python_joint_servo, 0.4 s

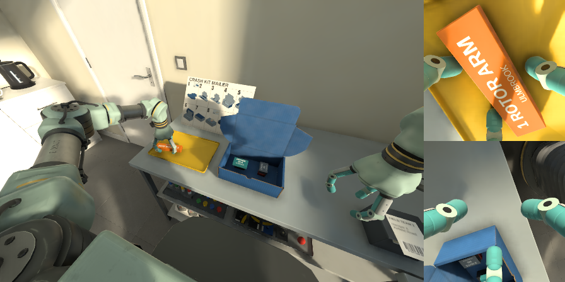R joints 126 48 -119 122 -98 92 91, 403 -234 1049, 0 0 -100, -61 80 0, 59, tips 0 -38 147, 33 19 147, -32 19 147. L joints 90 60 -107 80 -112 87 7, 513 458 869, -1 0 -100, 97 23 -1, 68, tips 0 42 147, 36 -21 146, -36 -21 146. Torso joints 370. Base. Head 22 42. Camera 103 33 1411, 68 28 -67, 38 -92 0
right.servo_j([2.205, 0.846, -2.081, 2.135, -1.709, 1.610, 1.586])
right.gripper.move(0.059)
right.move_thumb(0.000, -0.038, 0.147)
right.move_index(0.033, 0.019, 0.147)
right.move_middle(-0.032, 0.019, 0.147)
left.servo_j([1.568, 1.044, -1.862, 1.391, -1.963, 1.526, 0.130])
left.gripper.move(0.068)
left.move_thumb(0.000, 0.042, 0.147)
left.move_index(0.036, -0.021, 0.146)
left.move_middle(-0.036, -0.021, 0.146)
torso.move(0.370)
base.move(0.000, 0.000, 0.000)
head.move(0.392, 0.733)

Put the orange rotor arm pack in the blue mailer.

right.servo_j([2.204, 0.846, -2.081, 2.135, -1.709, 1.610, 1.586])
right.move_index(0.032, 0.019, 0.147)
left.servo_j([1.568, 1.044, -1.862, 1.391, -1.963, 1.525, 0.130])
left.gripper.move(0.052)
left.move_thumb(0.000, 0.033, 0.146)
left.move_index(0.029, -0.016, 0.146)
left.move_middle(-0.029, -0.016, 0.146)
